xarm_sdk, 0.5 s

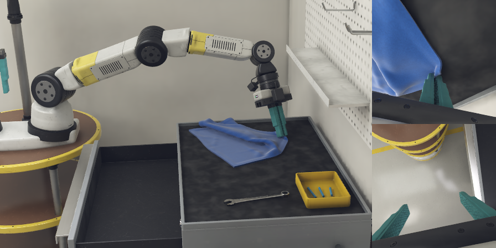R 511 51 1230, 0 0 -100, 0 100 0, 110. L 322 903 979, 42 18 -89, -40 92 0, 4. Camera 2135 569 1726, -93 2 -36, 3 100 -4
right.set_servo_cartesian([510.7, 51.3, 1229.9, -179.9, -0.1, 180.0])
right.set_gripper_position(850)
left.set_servo_cartesian([321.7, 902.9, 978.8, -180.0, 27.3, -156.4])
left.set_gripper_position(33)

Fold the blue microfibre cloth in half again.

right.set_servo_cartesian([510.7, 51.4, 1229.9, -180.0, -0.1, 180.0])
left.set_servo_cartesian([334.5, 892.8, 1012.2, -182.2, 25.4, -153.7])
left.set_gripper_position(0)
